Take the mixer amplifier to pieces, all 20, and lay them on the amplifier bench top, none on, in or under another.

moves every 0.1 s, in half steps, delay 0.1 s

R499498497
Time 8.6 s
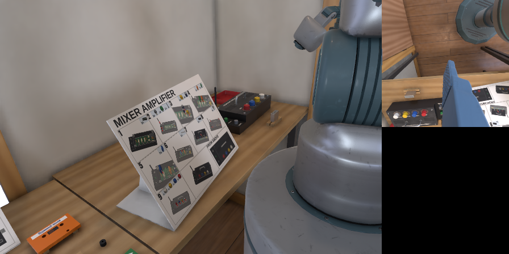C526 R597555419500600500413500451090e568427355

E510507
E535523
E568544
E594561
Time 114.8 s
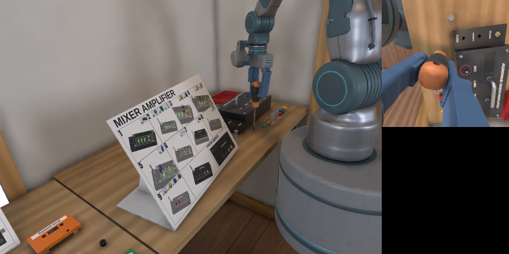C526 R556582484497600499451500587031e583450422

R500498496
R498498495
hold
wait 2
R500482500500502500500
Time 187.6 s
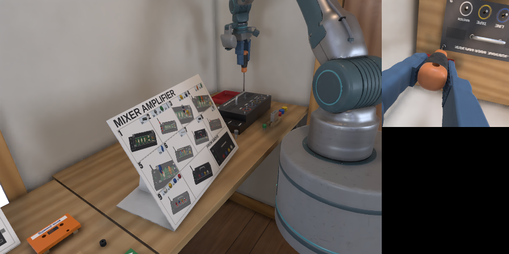C526 R555567556505600507449509415031e575473464

R508502486494380490500
R510500486492380490500
R511500491493380489500
R513500494493380489500
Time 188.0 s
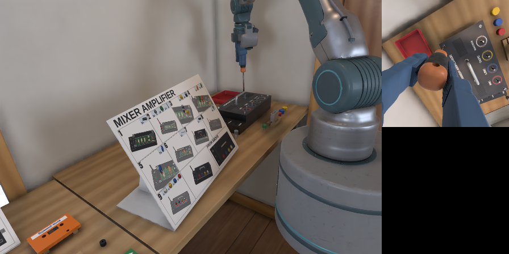C526 R557567554504600507535505406031e576471462

R514500497493380489500
R514498500493380488500
R513498502495380489500
R511496503497388490500
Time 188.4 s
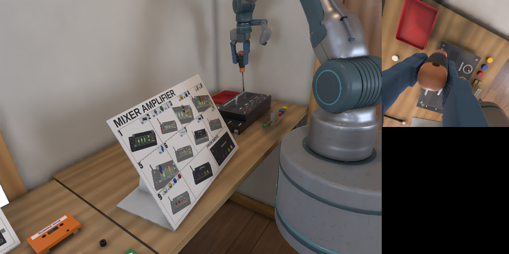C526 R560567554505600506595498469031e577471463

R507488502498430494500
R504480500502482496500
R498482494504546500500
R492490490506594506500
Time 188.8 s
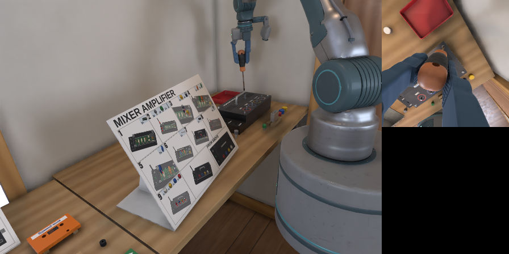C526 R560565555506600507599495485031e577471462

R491496491507616509500
R489498493505618509500
R488498496505618508500
R489498500506620508500
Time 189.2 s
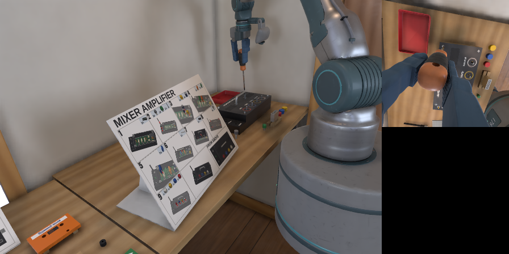C526 R558565554506600507552502415031e576471462

R492496502506620509500
R492496504508620509500
R493496505507620509500
R495496507507618509500
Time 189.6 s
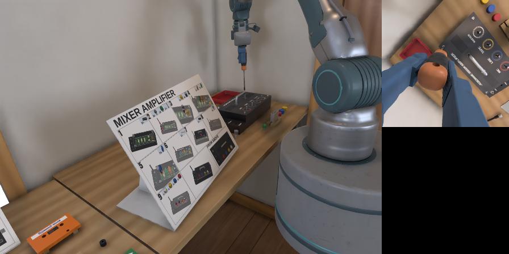C526 R556565555506600506465508406031e575472463

R498496507507618508500
R500494507508620509500
R503496508509620508500
R505496508506618509500
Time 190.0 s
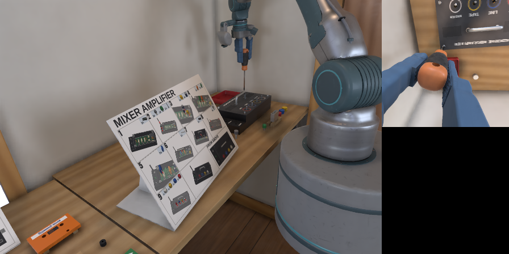C526 R556565558505600507405507469031e575473465

R506496506508618509500
R508494503507620507500
R510494501507620507500
R511496500507620508500
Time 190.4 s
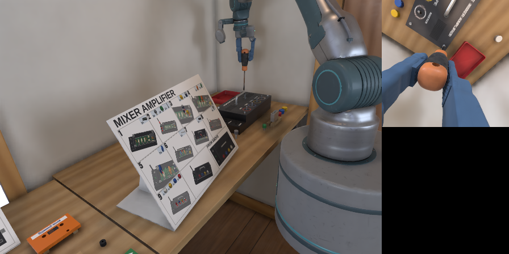C526 R557565559506600506416501554031e576474466

R512496497508620509500
R511496494507612507500
R508494495505570503500
R503496497502526501500
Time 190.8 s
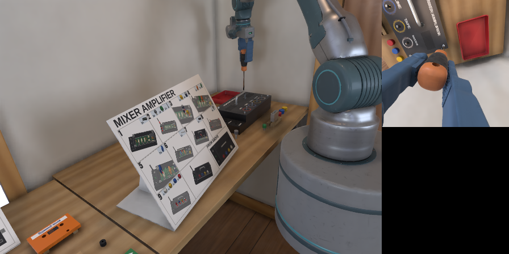C526 R560564559505600507475495597031e577474465

hold
hold
R504500493503550503500
R507504489505592507500
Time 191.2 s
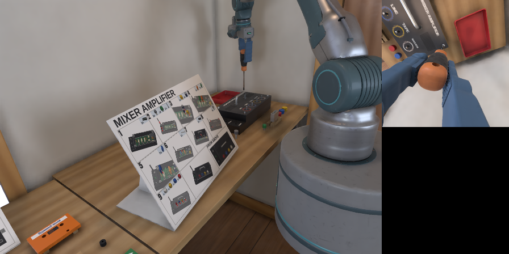C526 R560565559506600507491494599031e577473465

R505510490503570506500
R502514496500516500500
R496510501497454497500
R493504504494406493500
